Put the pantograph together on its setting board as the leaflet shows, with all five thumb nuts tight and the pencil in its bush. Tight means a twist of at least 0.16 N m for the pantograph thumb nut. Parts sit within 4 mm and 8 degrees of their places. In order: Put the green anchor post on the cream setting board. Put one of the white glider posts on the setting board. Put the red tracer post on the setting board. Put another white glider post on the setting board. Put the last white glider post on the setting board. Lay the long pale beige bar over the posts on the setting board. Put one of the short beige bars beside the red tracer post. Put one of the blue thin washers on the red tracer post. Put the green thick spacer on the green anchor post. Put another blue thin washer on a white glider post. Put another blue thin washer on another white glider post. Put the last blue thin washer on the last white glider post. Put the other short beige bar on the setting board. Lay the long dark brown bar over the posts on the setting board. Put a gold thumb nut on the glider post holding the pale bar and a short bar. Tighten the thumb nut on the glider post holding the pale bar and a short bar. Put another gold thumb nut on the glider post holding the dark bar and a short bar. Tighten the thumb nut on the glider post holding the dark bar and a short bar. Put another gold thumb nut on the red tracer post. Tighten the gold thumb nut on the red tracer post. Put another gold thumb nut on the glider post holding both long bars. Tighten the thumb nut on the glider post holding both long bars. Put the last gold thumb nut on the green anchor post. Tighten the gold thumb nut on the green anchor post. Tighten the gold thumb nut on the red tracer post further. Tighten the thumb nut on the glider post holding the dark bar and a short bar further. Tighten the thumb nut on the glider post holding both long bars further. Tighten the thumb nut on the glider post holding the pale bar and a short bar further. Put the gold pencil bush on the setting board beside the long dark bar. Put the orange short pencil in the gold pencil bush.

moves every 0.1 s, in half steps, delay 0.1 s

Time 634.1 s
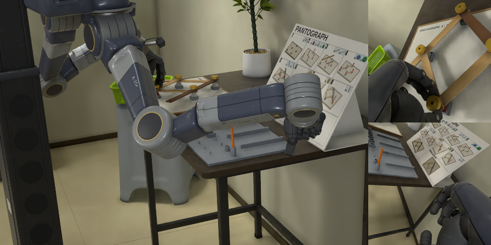C520 R549627557492595529532475591016t518525607i517568608m506543574r490540566l478539560e480609541 L466645763501600499453500412021t515474624i524437625m506438626r490460566l479461560e381627730

Lt501480494i499509497m500505497r500500497l501500497
Lt501485496i499508498l501499497
Lt502483495i498509497m500508496r500500497l501499497
L498498502500504500500t502481494i498511497m500510496r500500497
L498498502502522500500t502480493l500500498
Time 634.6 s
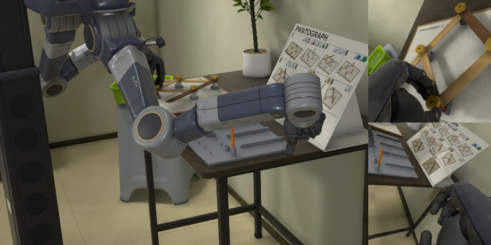C520 R549627557492595529532475591016t518525607i517568608m506543574r490540566l478539560e480609541 L466645763501600499453500412017t515470624i524438625m506437625r490460562l479460556e381627730

L498500502502542500500t502479493i498512496r500500497l500500498
L496500501500550500500t502478493l500500498
L496500501498552500500t502477492i498513496m499511496r500499497l500499498e461470511
L498498502500554500500t502474490i498514495m499512495l500499498
L498498502500554500500t502472489i497515494m499513494
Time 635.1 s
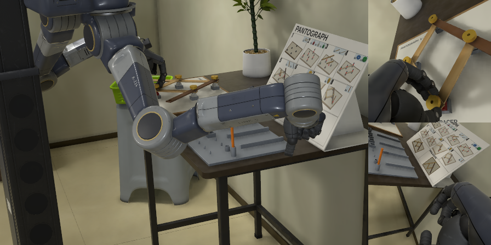C520 R549627557492595529532475591016t518525607i517568608m506543574r490540566l478539560e480609541 L465645763500600499422500437016t516470624i524439625m506438625r490459558l479459553e373622731

L498500500500554500500r499499499l500499498
L498500500500554498500
L498498502498552498500r500499499
L498498502498552500500
L500500502500554500500r500498499
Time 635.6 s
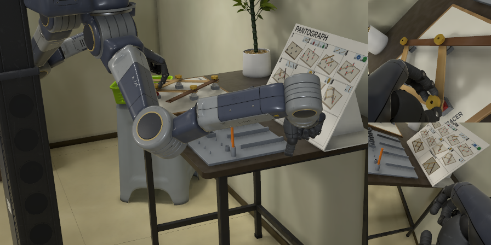C520 R549627557492595529532475591016t518525607i517568608m506543574r490540566l478539560e480609541 L465645762500600499402500482016t516469624i524439625m505438625r490458556l478458551e368615736

L500500500500554500500
L498500500500552500500e515476531
L498500502500552500500
L498500502500554500500
L498500500500554498500
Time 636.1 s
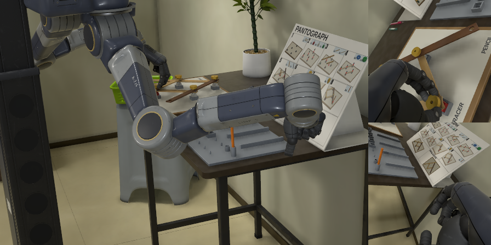C520 R549627557492595529532475591016t518525607i517568608m506543574r490540566l478539560e480609541 L464645762499600499405500532016t516469624i524439625m505438625r490457556l478458550e371608744

L498500500500552498500
L498500502500552500500e536476533
L498500500500554502500
L498500500500554500500t500473489
L498500500500552500500
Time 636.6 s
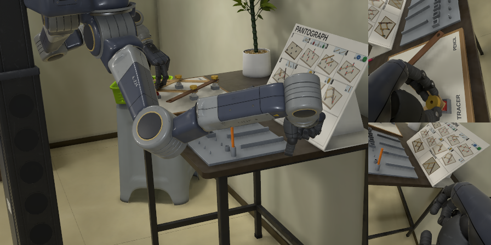C520 R549627557492595529532475591016t518525607i517568608m506543574r490540566l478539560e480609541 L464645761499600499432500574016t516469624i524439625m505438625r490457556l478458550e380603752

L500500500500552500500e544474527
L500500500500554500500
L498500500500554500500
L498500500500552500500
L500500500500548500500
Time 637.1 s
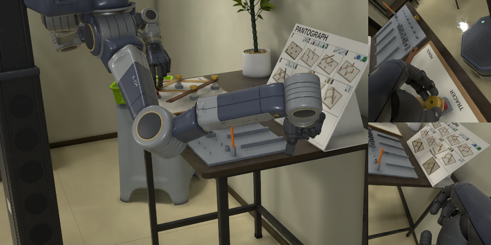C520 R549627557492595529532475591016t518525607i517568608m506543574r490540566l478539560e480609541 L463645762499600499476501597016t515469624i524439625m505438625r490457556l478458550e392597759

L500498500502530500500
hold
L498500500500502500500
hold
hold
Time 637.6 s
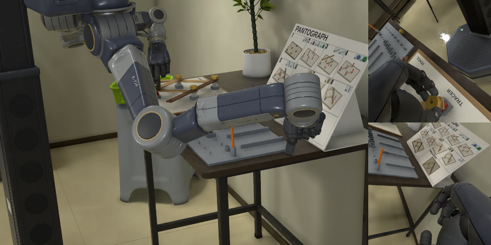C520 R549627557492595529532475591016t518525607i517568608m506543574r490540566l478539560e480609541 L463645762499600500495500600016t515469624i524439625m505438625r490457556l478458550e398595761

Lt500479493i498511496m501510496
Lt500493498i499504499m500503499
Lt500501500i500499500m500499500
Lt500502500i500498500m499498500
Lt500503500i500497500m500497500
Lt500504500i500496500m500496500
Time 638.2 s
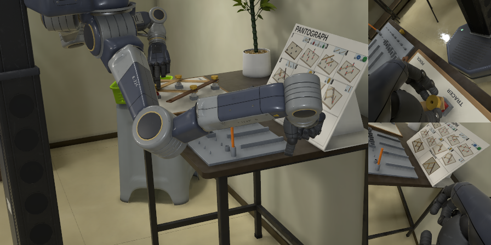C520 R549627557492595529532475591016t518525607i517568608m506543574r490540566l478539560e480609541 L463645762499600500494500600019t516471624i524437625m505437625r490457556l478458550e398595761

Lt500508500i500491500m501492500r500502504l500502504
Lt500506500l500501503
Li500495500r500502507l501502506
Lm501498500r500500504l500501503
L498498500500494500500r500500504l500500502
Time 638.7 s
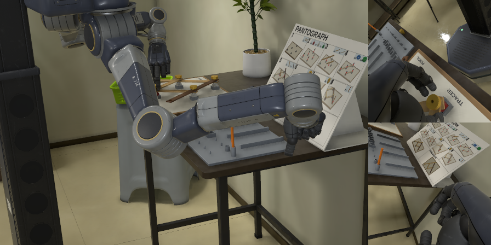C520 R549627557492595529532475591016t518525607i517568608m506543574r490540566l478539560e480609541 L463645762499600500494500600036t515479624i524428625m505428625r490459560l478460554e398595761

L498500500500458500500r500500502l500500502e465506493
L498500500500422500500r500500502
L496500499500404498500r500500502
L498498500502400498500l500500502
L498498500500402500500r500501501e424536451
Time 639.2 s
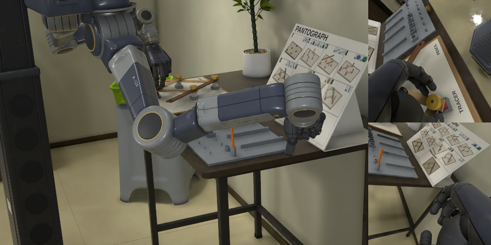C520 R549627557492595529532475591016t518525607i517568608m506543574r490540566l478539560e480609541 L463645762499600499448500586037t515479624i524428625m506427625r490459565l478460558e386600756

L498498500500402500500r500501501l501500501
L498500500500402500500
L498498500500402498500e453530446
L498498500500402498500
L498498498500400500500
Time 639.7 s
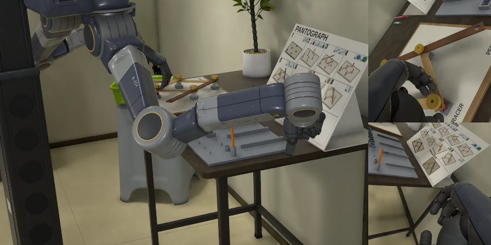C520 R549627557492595529532475591016t518525607i517568608m506543574r490540566l478539560e480609541 L465645762499600499401499510037t515479624i524428625m506427625r490460566l479460559e369609742

L500500498500400500500
L500500500500402500500
L500500502502402500500
L498500502502406500500
L496500499500440500500
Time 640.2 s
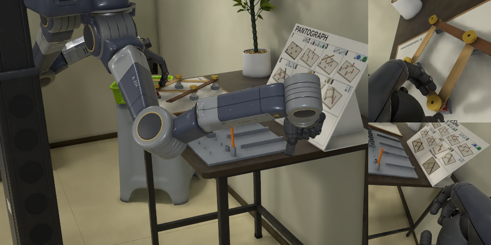C520 R549627557492595529532475591016t518525607i517568608m506543574r490540566l478539560e480609541 L466645763501600499432500427037t515479624i524428625m506427625r490460566l479460559e373621733

L496502499500478502500
hold
Lt500496500i500504500m500504500
Li500505500m500505500
Lt500496500i500505500m500505500
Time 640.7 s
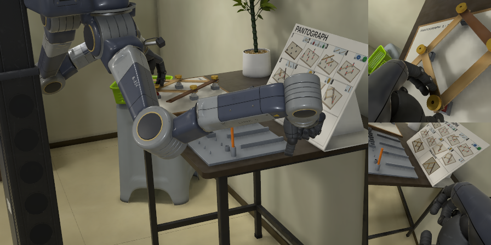C520 R549627557492595529532475591016t518525607i517568608m506543574r490540566l478539560e480609541 L465645763501600500454501411035t515479624i524428625m506428625r490460566l479460559e379625733

Lt500497500i500505500m500505500
Lt500497500i500505500m500505500
Lt499497500i500505500m500505500
Lt499497500i500505500m500505500
Lt500496500i500506500m500505500
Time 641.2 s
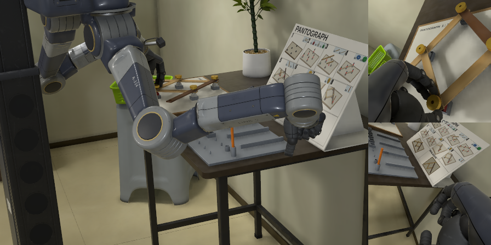C520 R549627557492595529532475591016t518525607i517568608m506543574r490540566l478539560e480609541 L465645763501600500454500411022t515473624i524437626m506436625r490460566l479460559e379625733

Lt500496499i499503499m500502499
Lt501485496i499507498m500506497r500500498l500500498
Lt503474491i498511495m499511494r500500497
Lt503471489i498514495m499513494l500500497
Lt503471489i497516494m499514494r500500497
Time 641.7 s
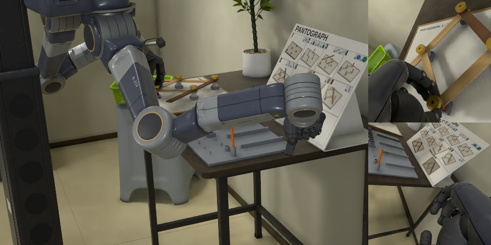C520 R549627557492595529532475591016t518525607i517568608m506543574r490540566l478539560e480609541 L465645763501600500453500411017t515471624i524439625m506439625r490460564l479460558e379625733

Lr500500497l501499498
Ll501499498
L498498500500504500500r500500497l500499498
L498500500500522500500
L498500500500542500500r500499497l500500498
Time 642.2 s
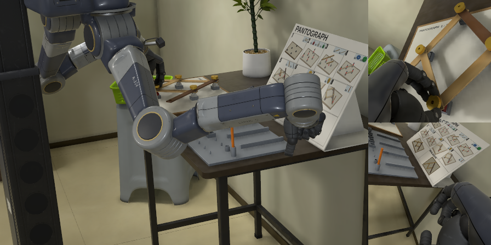C520 R549627557492595529532475591016t518525607i517568608m506543574r490540566l478539560e480609541 L466645763501600500451500413016t515470624i524439625m505439625r490460560l479459554e379625733

L498498500500552500500e458472504
L498498502498554500500r500499498l500499498
L498500502498552500500
L498500500500552498500r499499498l500499498
L498500500500554498500
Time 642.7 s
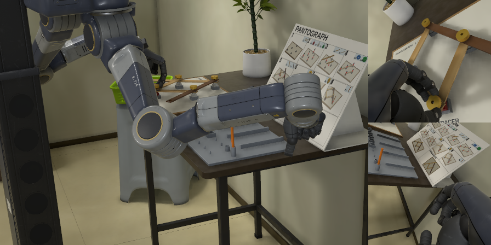C520 R549627557492595529532475591016t518525607i517568608m506543574r490540566l478539560e480609541 L465645762500600499416500446016t515470624i524439625m505440625r490459557l478458552e370618734

L498500500500554500500
L498500502500552500500r500498499
L498498502498552500500
L498498502498554500500
L498498500500554500500e509476528
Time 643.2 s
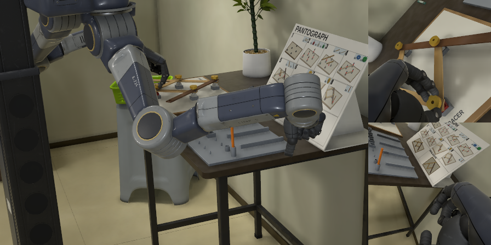C520 R549627557492595529532475591016t518525607i517568608m506543574r490540566l478539560e480609541 L465645762500600499401500487016t515470624i524439625m505440625r490457555l478458551e367610739

L498500500500552498500
L498500500500552500500
L498498500500554500500
L498498502500554500500
L498500500500554500500e533478533
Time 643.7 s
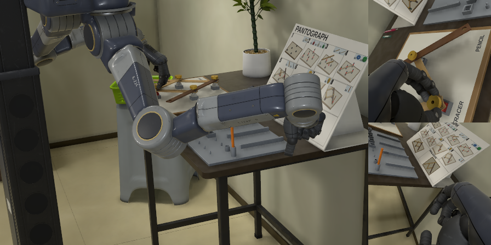C520 R549627557492595529532475591016t518525607i517568608m506543574r490540566l478539560e480609541 L464645762500600499409500541016t515470624i524439625m505440625r490457555l478458551e372605747

L498500500500552500500
L498500500500552500500
L498498502500554500500
L498498502500554500500e544474528
L498500500500552500500
